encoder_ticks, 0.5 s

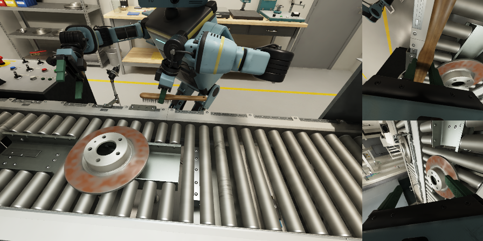R joints 117 7 -72 67 -97 43 -92, 677 132 1084, 44 76 -47, -24 -40 -88, 110. L joints -19 106 64 130 106 -78 9, 406 289 1010, 19 -20 -96, 72 70 -1, 29. Torso joints 380. Camera 723 757 1402, -50 -55 -68, -76 65 3
3375,2127,1228,2806,944,2539,997,110,1829,3259,2775,3530,3250,1162,2152,29,380

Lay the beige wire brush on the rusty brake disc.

3377,2127,1228,2807,944,2540,998,110,1756,3412,2777,3299,3275,1215,2049,23,379
